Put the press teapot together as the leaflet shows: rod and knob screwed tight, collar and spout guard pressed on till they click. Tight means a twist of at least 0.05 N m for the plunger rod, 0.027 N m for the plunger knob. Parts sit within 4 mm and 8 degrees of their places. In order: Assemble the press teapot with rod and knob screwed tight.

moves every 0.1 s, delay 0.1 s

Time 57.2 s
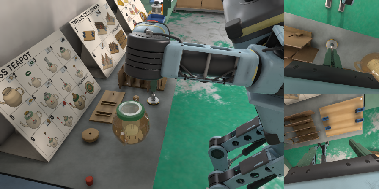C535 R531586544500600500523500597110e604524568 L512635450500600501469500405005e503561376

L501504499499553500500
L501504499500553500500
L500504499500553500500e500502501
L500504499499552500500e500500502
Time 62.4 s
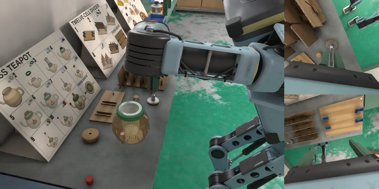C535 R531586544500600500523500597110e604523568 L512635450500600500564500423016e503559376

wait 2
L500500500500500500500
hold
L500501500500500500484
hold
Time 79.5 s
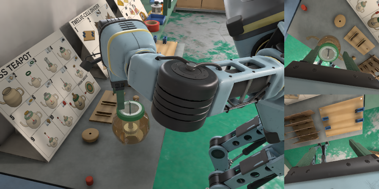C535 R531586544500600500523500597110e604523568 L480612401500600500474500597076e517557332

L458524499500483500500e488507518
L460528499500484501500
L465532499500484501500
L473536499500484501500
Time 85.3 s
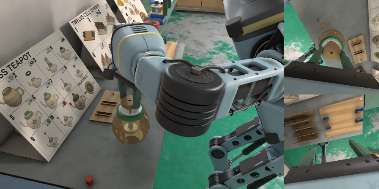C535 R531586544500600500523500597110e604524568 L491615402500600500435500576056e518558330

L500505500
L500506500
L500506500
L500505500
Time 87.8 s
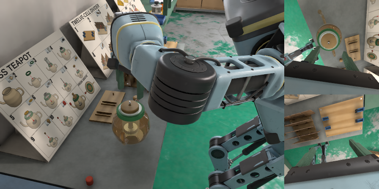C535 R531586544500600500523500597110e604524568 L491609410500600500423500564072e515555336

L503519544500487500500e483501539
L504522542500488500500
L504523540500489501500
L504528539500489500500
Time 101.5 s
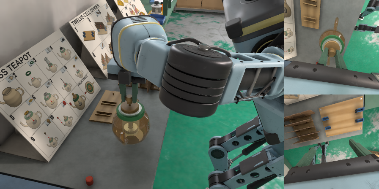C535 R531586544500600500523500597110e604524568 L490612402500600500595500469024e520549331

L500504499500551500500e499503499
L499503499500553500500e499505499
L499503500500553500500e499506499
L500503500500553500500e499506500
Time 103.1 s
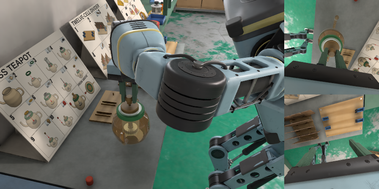C535 R531586544500600500523500597110e604524568 L490613402500600500406500533024e519556330

L500503500500553500500e499504500
L500503499500553500500e499504500
L500503499500553500500e500504499
L500503500500552500500e499505500
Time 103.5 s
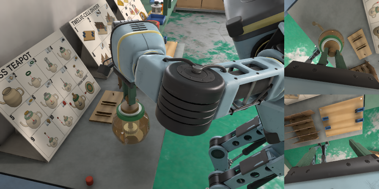C535 R531586544500600500523500597110e604524568 L490613402500600500458500591024e519557330

L500503500499553500500e499504500
L499503500500553500500e499504500
L499503500500553500500e499505500
L499503499500550500500e500502500
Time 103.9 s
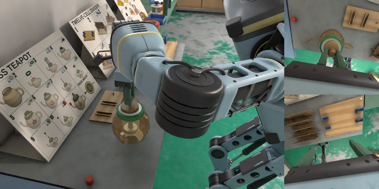C535 R531586544500600500523500597110e604524568 L490613402500600500536500593023e518559330

L500501499500539500500
L500500500500526500500
L499500500500513500500
hold
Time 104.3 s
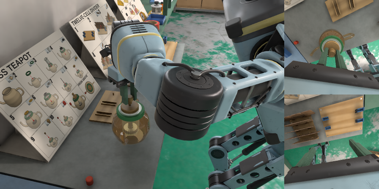C535 R531586544500600500523500597110e604524568 L490613402500600500577500564023e518559330

hold
L500500500499478500514
L500500500499456500511
L500500500500449500500e501495500
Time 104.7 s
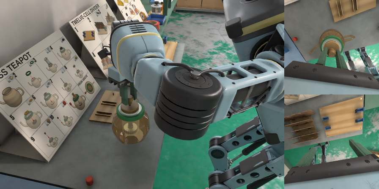C535 R531586544500600500523500597110e604524568 L490613402500600500561500579035e518560330

L500499500500448500500e502494498
L500499500500448501500e501497499
L500501500500449500500e501498499
L500500500500449500500e501497499
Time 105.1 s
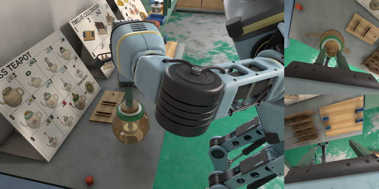C535 R531586544500600500523500597110e604524568 L490612402499600500487500599034e518558330

L500500500500449500500e501497499
L500499500500448500500e501496500
L500500500500448500500e501496500
L500500500500449500500e501496500
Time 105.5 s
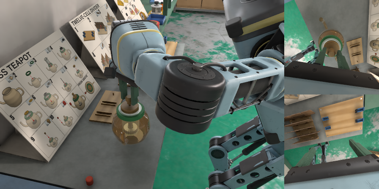C535 R531586544500600500523500597110e604524568 L490613402500600500421501561034e519556330

L500499500500449500500
L500500500500449500500
L500500500500449500500
L500500500500448500500e501495500
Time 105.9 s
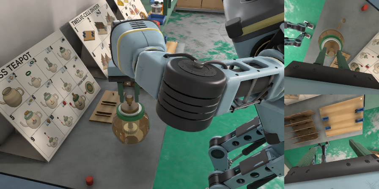C535 R531586544500600500523500597110e604524568 L490612402500600500401500488034e519555330

L500500500500448500500e501495500
L500499500500449501500e501495501
L500501500500448500500e501496501
L500499501500448500500e500496501
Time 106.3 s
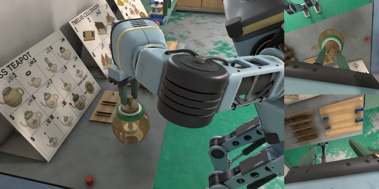C535 R531586544500600500523500597110e604524568 L490612402500600500438500421034e519553330

L500499500500449500500e500496501
L500500500500449500500e501495501
L500502500500448500500e501497501
L500499500500448500500e501496501
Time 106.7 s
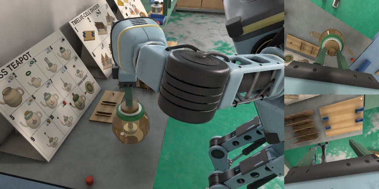C535 R531586544500600500523500597110e604524568 L490613402500600500512500401034e520552331

L500498500500449500500e501495501
L500500500500448500500e500495502
L500501500500449500500e500495502
L500500500500449500500e501495501
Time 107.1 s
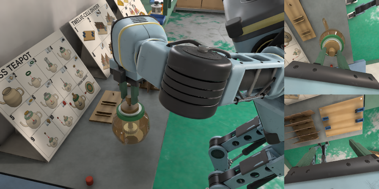C535 R531586544500600500523500597110e604524568 L490612402500600500579500439034e520550331

L500500500500452500500e501496501
L500499500500470500500
L500500500500490500500
hold
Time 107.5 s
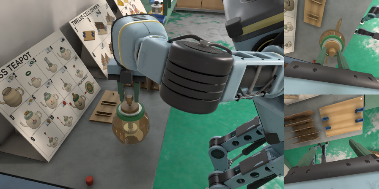C535 R531586544500600500523500597110e604524568 L490612402499600500599501489034e520548331

hold
L500500500500500500465
hold
hold
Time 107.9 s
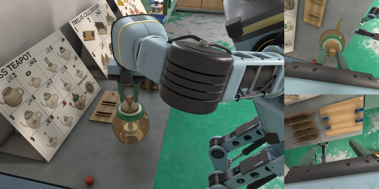C535 R531586544500600500523500597110e604524568 L490612402499600500599501490025e520548331

hold
L500500500500502500500
L500502500500508500500
L500503500500518499500
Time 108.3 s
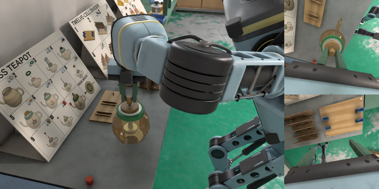C535 R531586544500600500523500597110e604524568 L490612402499600500599501487024e520548331

L500504500500533499500
L500504500500546500500e499505499
L500504499500551500500e500504498
L500504499500553500500e499505499
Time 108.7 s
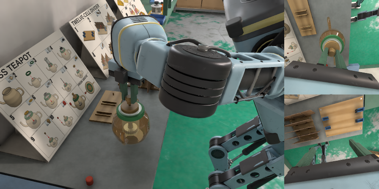C535 R531586544500600500523500597110e604524568 L490612402500600500578500437024e520549331

L499504499500553500500e499506499
L499504500500553500500e499505500
L500504500500553500500e499506499
L500504500500553500500e499506499
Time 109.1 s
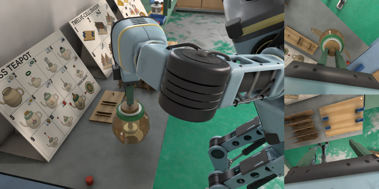C535 R531586544500600500523500597110e604524568 L490612402500600500510500400024e520551331

L500504500500553500500e499505499
L500504499500553500500e498505501
L499504499500553500500
L499504500499553500500
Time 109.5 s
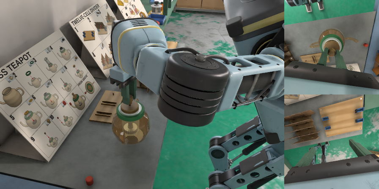C535 R531586544500600500523500597110e604524568 L490612402500600500435500424024e519553330

L500504500499553500500
L500504500500553500500e500503499
L500504499500553500500e500502500
L500503499500553500500e499504501
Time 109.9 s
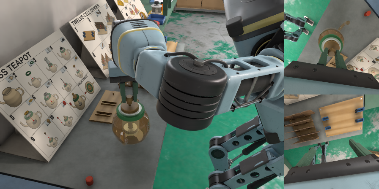C535 R531586544500600500523500597110e604524568 L490612402500600500400500493024e519555330

L499503500500553500500e499505500
L499504500500553500500e499505500
L500503500500553500500e499504500
L500503499500553500500e499505500
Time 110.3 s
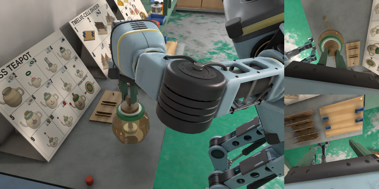C535 R531586544500600500523500597110e604524568 L490612402500600500425500567024e519556330

L499503499499553500500e499504500
L499503499499553500500e499504500
L500503500500553500500e499505500
L500503500500553500500e499504500
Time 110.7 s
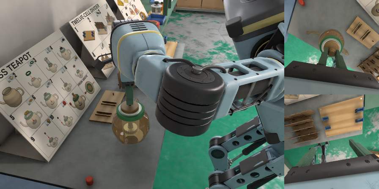C535 R531586544500600500523500597110e604524568 L490612402500600500496500600024e518558330

L500503499500553500500e500503500
L499503500500550500500e500503499
L500502500499538500500e499503500
L499500500499525500500
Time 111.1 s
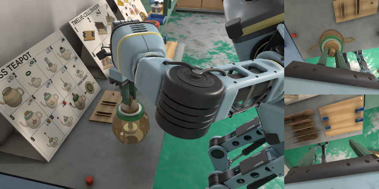C535 R531586544500600500523500597110e604525568 L490612402500600500566500575024e518559330

L499500499500513500500
L500500499
hold
hold
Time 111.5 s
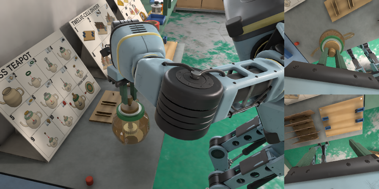C535 R531586544500600500523500597110e604524568 L490612402500600501577500563023e518559330

L500500500500478500515
L500500500500456500511
L500500500499449500500e500496501
L500500500499449500500e500493502
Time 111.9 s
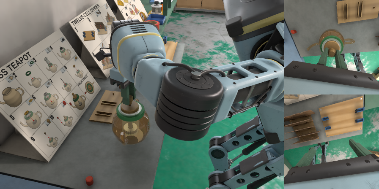C535 R531586544500600500523500597110e604524568 L490612402500600500545500590024e518559330

L500500500500448500500e501495500
L499500500500448500500e501497499
L500500500500449500500e500497501
L500499501500449500500e501495500
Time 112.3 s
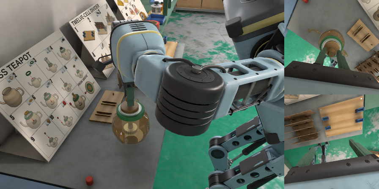C535 R531586544500600500523500597110e604524568 L490612402500600500468500595034e518557330

L500500500500448500500
L500500500500448500500
L500499500500449500500
L500501500500449500500e501496500
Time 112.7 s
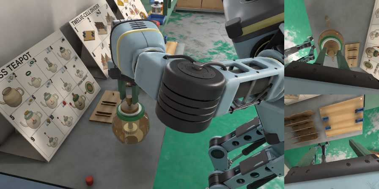C535 R531586544500600500523500597110e604524568 L490612402500600500411500545034e519556330

L500501500500448500500e501494500
L500500500500448500500e501495500
L500500500500448500500e501496500
L501501500500449500500e501498500
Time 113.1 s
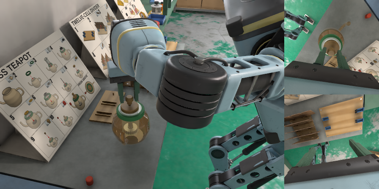C535 R531586544500600500523500597110e604523568 L490613402501600500405501469035e519554330

L500498500500449501500e501496500
L500500500500449500500e501496500
L500500500500448500500e501496500
L500501500500448500500e500497501
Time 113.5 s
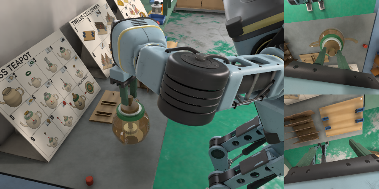C535 R531586544500600500523500597110e604524568 L490613402500600500455500411035e519552330

L500499500500449500500e501495501
L500501500500448500500e500495503
L500500500500448500500e501496501
L500499501500449500500e501495501
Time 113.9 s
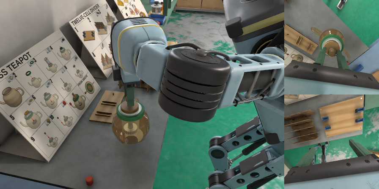C535 R531586544500600500523500597110e604524568 L490612402500600500532500405035e520551331

L500500500500449499500e500496501
L500499500500449500500e501495501
L500500500500448500500e501495501
L500501500500452500500e501497501
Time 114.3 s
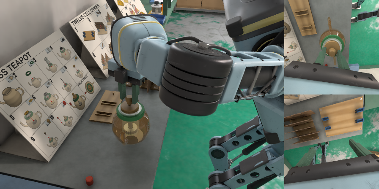C535 R531586544500600500523500597110e604524568 L490613402500600500589500455035e520548331

L499499500500470500500
hold
L500499500
hold
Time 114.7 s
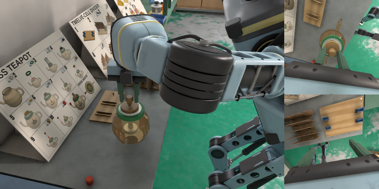C535 R531586544500600500523500597110e604524568 L490612402500600500599500490034e520548332

L500500500500500500465
hold
L500500500
hold
L500500500500502500500
